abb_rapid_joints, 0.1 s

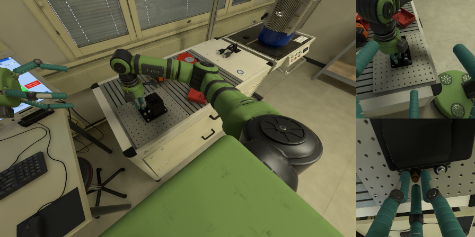R joints 74 28 -71 86 -105 100 122, 525 -121 68, 0 0 -100, -93 -38 0, 18. L joints 63 31 -30 93 -65 90 -15, 465 43 305, -17 -89 -43, -92 -2 39, 102. Torso joints 755. Camera 107 -43 521, 45 -34 -83, -60 -80 0
T_ROB_R: MoveAbsJ [74.0,27.7,-70.6,85.8,-105.3,100.1,122.2], vmax, fine, tool0;
T_ROB_R: g_MoveTo 18.1;
T_ROB_L: MoveAbsJ [63.3,31.0,-29.7,92.7,-65.2,89.5,-15.1], vmax, fine, tool0;
T_ROB_L: g_MoveTo 102.0;
Set_torso [754.9];

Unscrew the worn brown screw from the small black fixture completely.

T_ROB_R: MoveAbsJ [72.9,27.5,-69.0,86.1,-106.4,101.3,143.5], vmax, fine, tool0;
